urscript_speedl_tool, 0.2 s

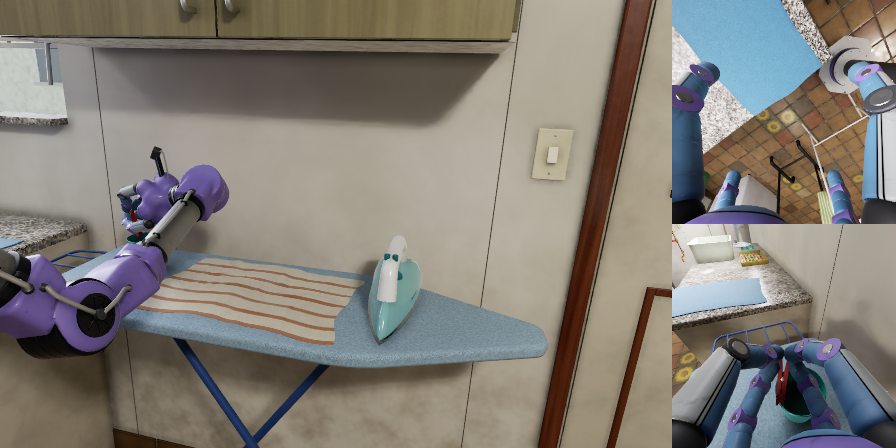R -483 312 1065, -80 34 49, 56 69 45, 12, tips 0 -14 176, 14 0 175, 4 18 178, -19 -3 178. L -1113 146 858, 0 100 0, 99 0 -13, 195, tips 0 110 179, 110 0 179, 0 -110 179, -110 0 179. Camera 1345, 1 30 96, 100 -3 0

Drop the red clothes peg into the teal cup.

speedl(in_tool([0.042, 0.079, 0.017, 0.29, 0.17, -0.05]), a=5) # right
rq_move(255) # right
set_thumb([0.000, 0.000, 0.000]) # right
set_index([0.000, 0.000, 0.000]) # right
set_middle([0.000, 0.000, 0.000]) # right
set_ring([0.000, 0.000, 0.000]) # right
speedl(in_tool([0.000, 0.000, 0.000, 0.00, 0.00, 0.00]), a=5) # left
rq_move(0) # left
set_thumb([0.000, 0.000, 0.000]) # left
set_index([0.000, 0.000, 0.000]) # left
set_middle([0.000, 0.000, 0.000]) # left
set_ring([0.000, 0.000, 0.000]) # left
